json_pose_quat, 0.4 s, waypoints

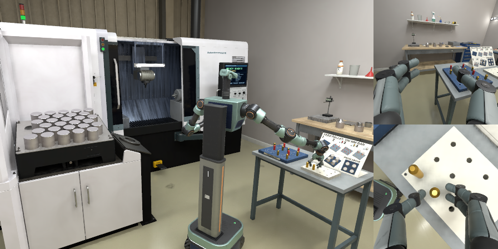R 477 -659 68, 38 22 -90, 50 -87 0, 38, tips 0 -28 146, 12 27 147, -12 27 147. L 558 202 328, 80 -60 0, -59 -80 -1, 66, tips 0 42 145, 12 -41 147, -12 -41 147. Base. Camera -1769 -1039 926, 76 60 -25, 63 -78 2
{"right": {"position": [0.477, -0.659, 0.068], "rotation": [0.060, -0.942, -0.251, -0.215], "gripper": 0.038, "thumb": [0.000, -0.028, 0.146], "index": [0.012, 0.027, 0.147], "middle": [-0.012, 0.027, 0.147]}, "left": {"position": [0.558, 0.202, 0.328], "rotation": [0.217, 0.669, -0.226, 0.674], "gripper": 0.066, "thumb": [0.000, 0.042, 0.145], "index": [0.012, -0.041, 0.147], "middle": [-0.012, -0.041, 0.147]}, "base": [0.000, 0.000, 0.000]}

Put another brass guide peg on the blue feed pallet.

{"right": {"position": [0.476, -0.658, 0.068], "gripper": 0.036, "thumb": [0.000, -0.025, 0.146], "index": [0.012, 0.024, 0.147], "middle": [-0.012, 0.024, 0.147]}, "left": {"position": [0.558, 0.201, 0.328], "gripper": 0.067, "thumb": [0.000, 0.043, 0.145], "index": [0.012, -0.041, 0.146], "middle": [-0.012, -0.041, 0.146]}}
